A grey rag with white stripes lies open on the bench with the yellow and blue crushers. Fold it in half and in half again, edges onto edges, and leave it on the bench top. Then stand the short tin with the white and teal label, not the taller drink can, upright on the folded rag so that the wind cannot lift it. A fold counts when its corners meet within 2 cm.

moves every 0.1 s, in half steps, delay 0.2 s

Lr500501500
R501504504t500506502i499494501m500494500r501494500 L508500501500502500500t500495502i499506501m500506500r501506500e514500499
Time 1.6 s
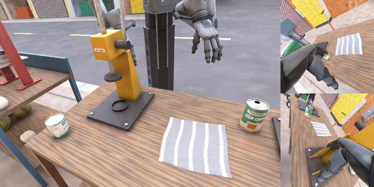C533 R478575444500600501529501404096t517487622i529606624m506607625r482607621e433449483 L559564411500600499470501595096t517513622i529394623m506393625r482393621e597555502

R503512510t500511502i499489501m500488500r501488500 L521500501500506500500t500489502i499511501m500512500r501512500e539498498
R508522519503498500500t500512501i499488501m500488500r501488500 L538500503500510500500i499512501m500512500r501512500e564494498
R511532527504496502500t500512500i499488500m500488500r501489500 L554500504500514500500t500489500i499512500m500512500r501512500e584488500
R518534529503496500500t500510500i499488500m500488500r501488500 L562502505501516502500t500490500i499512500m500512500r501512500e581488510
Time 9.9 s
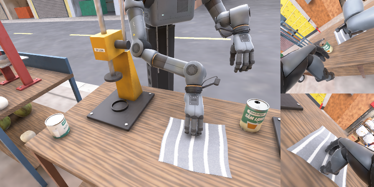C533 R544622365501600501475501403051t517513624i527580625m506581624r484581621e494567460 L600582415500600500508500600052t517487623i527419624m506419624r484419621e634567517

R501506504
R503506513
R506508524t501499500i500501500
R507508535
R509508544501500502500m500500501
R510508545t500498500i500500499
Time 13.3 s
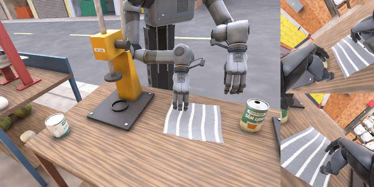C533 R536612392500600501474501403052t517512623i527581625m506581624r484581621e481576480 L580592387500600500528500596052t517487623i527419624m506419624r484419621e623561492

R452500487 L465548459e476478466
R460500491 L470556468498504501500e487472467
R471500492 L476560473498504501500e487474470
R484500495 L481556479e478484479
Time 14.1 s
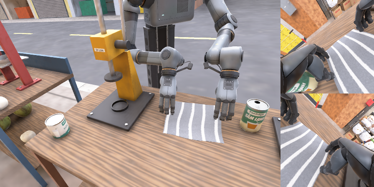C533 R523613388500600501473501404052t517512623i527581625m506581624r484581621e473575482 L568611373500600500537500593052t517487623i527419625m506419624r484419621e611552477

hold
hold
R503516500 L498518497
R507530499 L496534495503500500500
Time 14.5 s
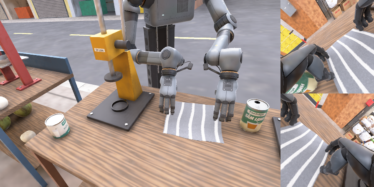C533 R523613388500600501473501404052t517512623i527581625m506581624r484581621e473575482 L568612373500600499537500593052t517487623i527419625m506419624r484419621e611552477

R510536500 L495540494
R508534501500502500500 L495534494
R506520501 L498520497
hold
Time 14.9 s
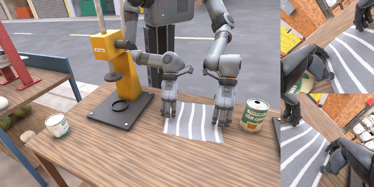C533 R525620388500600501472501404052t517512623i527581625m506581624r484581621e475576482 L567619371500600501537499593052t517487623i527419624m506419624r484419621e605551475

R500500500
L500502500
hold
hold
Lm500499501
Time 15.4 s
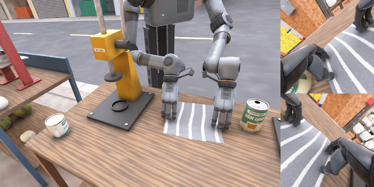C533 R525621388500600501472501404052t517512623i527581625m506581624r484581621e475576482 L567620371500600501537500593052t517487623i527419624m506420624r484419621e604551475

R500504500 L501504502
R500508500 L500508500
R500510500
R500510500 L501510502m500498501
R500512500
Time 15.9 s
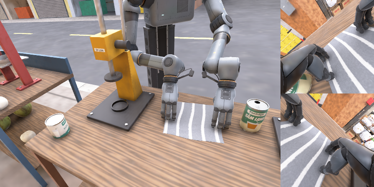C533 R525622388500600500472500404052t517512623i527581625m506581624r484581621e475576482 L567620371500600500537500593052t517487623i527419625m506420624r484419621e604551475

R500514500 Lm500497501
hold
Rt500501501 L500512500
R499512498502500499500m500500501 L500512500502500499500
Ri500501500 L501512502
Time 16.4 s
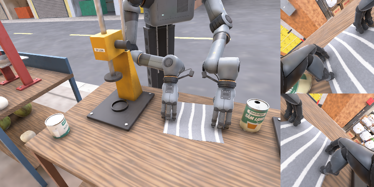C533 R525622388500600500472500404052t517512623i527580625m506581624r484581621e475576482 L567620371500600499537501593052t517487623i527419625m506420624r484419621e604551475

hold
R498512501503500500500 Lm500497501
hold
hold
Lm500496502
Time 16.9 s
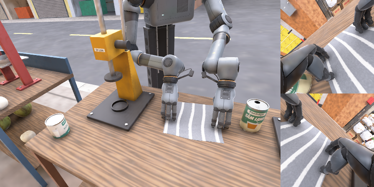C533 R525622388501600501472501404052t517512624i527581625m506581624r484581621e475576482 L567620371500600499537501593052t517487623i527419624m506420624r484419621e604551475

Rt500501499
Lt499500501
R500514500 L501514502501498502500
hold
R498514501503500500500m500501501 L503514500502500499500
R500514500501500502500i500499500 L502512499
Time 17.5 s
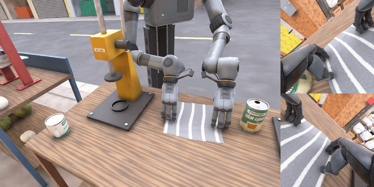C533 R525622388500600501472501404052t517513623i527581625m506581624r484581621e475576482 L567620371500600498537502593052t516487624i527419624m506419625r484419621e604551476

hold
Rt500500501m500501501 Lt501501499
Lm500496500
hold
hold
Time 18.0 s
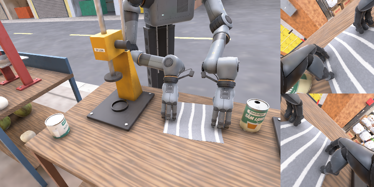C533 R525622388500600500472500404051t517513623i527581625m506581625r484581621e475576482 L567620371500600498537501593052t517487624i527419624m506419625r484419621e604551476

Rt501499500
R498514501t500502500i500497500m500497500r500497500 Lt500498500i500503500m500501500r500503500
Rt500505500i500495500m500495500r500495500 Lt500495500i500505500m500504500r500505500
Rr500495500 L503512500m500504500r500505500
Ri500495500m500495500r500495500 Li500505500m500504500r500505500
Rt500505500i500495500m500495500r500495500 Lt500495500i500505500m500504500r500505500
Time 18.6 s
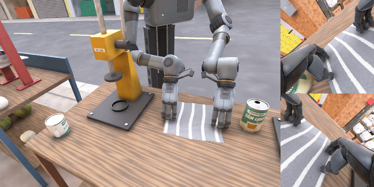C533 R525622388500600501472501404047t516514624i526577625m506578625r485578621e475576482 L567620371500600498537501593049t516486623i526422625m506420624r485422621e604551476

Ri500495500m500495500r500495500 L502512499m500504500r500505500
Rt501505500i500495500m500495500r500495500 Li500505500m500504500r500505500
R496512498503500500500t501506500i500495500m500495500r500495500 L502514499t501495500i500505500m500504500r500505500
Ri500495500m500495500r500495500 Lm500504500r500505500
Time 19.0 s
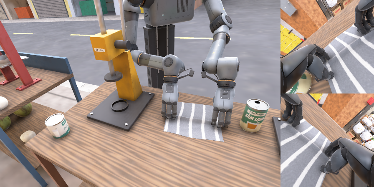C533 R525622389500600501472501404041t516515624i526572625m506573624r485572621e475576482 L567620371500600499537501593043t516484623i526426625m506425624r485428621e604551476

R499512498t500506500i500495500m500495500r500494500 Lt501495500i500505500m500504500r500505500
R498514501t500506500i500495500m500496500r500494500 L503512500t501494500i500505500m500504500r500505500
Rt500507500i499495500m500495500r501494500 Li500505500m500504501r500505500
Rt500507499i499495500m500495500r501494500 Lt500494500i500505500m500504501r500505500
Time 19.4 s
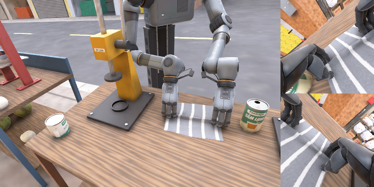C533 R525622388501600501473502404030t516519624i525566625m506566624r486565621e476576482 L567620371500600499537501593036t516483623i526431625m506430624r486435621e604551476

R497514500t500508499i499494500m500495500r501494500 L502512499502500499500i500505500m500504500r500505500
Rt501508499i499494499m500495500r501494500 Lt500494500i500505500m500505500r500505500
Ri499494500m500495500r501494500 L503514500t501494500i499505500m500505500r500506500
Rt500504500i499495500m500495500r501494500 Lt501494500i499506500m500505500r500506500
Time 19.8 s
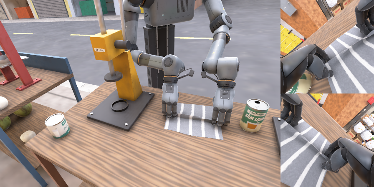C533 R525622388501600501473501404017t516527623i525561625m506560624r487557621e476576482 L567620371500600499537501593027t516478624i525436625m506435624r486441621e604551475

Rt500504500i500495500m500496500r501494499 Lt501493500i499506500m500505500r501506500
Rt500504500i499494499m500495500r500495499 Lt501493500i499506500m500505500r501506500
Rt500505500i499494499m500495500 L504512499t501493500i499506500m500505500r500505500
R497514500t500506500i499494499m500495500 Lt500492499i499507499m500505500
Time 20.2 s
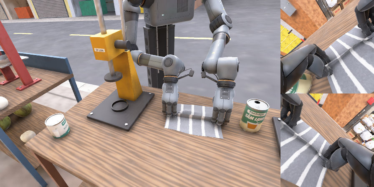C533 R525622388501600501473501404007t517531623i524555625m506554624r487550621e475576482 L567620371500600499537501593016t516474624i524442625m506442624r487448621e604551475

Rt500504500i500498500m500495500 Lt500492500i499507499m500505500
Rt502516496i499491497m500496498 L503512500t500493500i499506499m500505500
Rt504529489i499482493m500492496 L503514500t500493500m500505500
R497514500503500500500t505539482i498476489m500490494 Lt500491499m500504500
